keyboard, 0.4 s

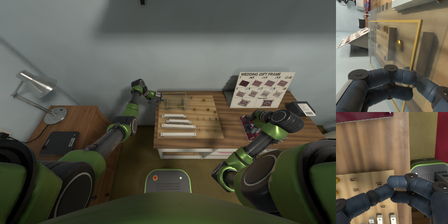R 470 622 275, 0 100 0, -1 0 -100, 0, tips 0 -6 128, 12 3 130, -12 4 130. L -35 728 579, 91 40 -1, -40 91 1, 0, tips 0 24 145, 12 19 116, -12 19 116. Base. Head 0 57. Camera 1625, 0 85 53, 100 0 0

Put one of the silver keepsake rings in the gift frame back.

L> r13
